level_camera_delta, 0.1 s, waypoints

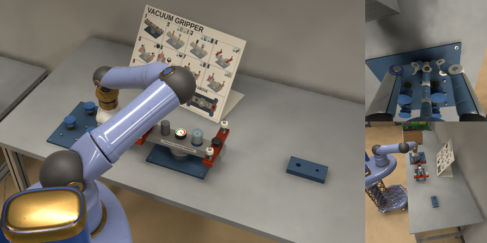R -220 1117 1112, 0 100 0, -90 0 -45, 16, tips 0 -15 146, 15 8 146, -14 8 146. Base. Camera 1145, 1 68 73, 100 -1 0

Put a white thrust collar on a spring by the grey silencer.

R500492500500500500486t500508496i489494495m511494494 B500500500
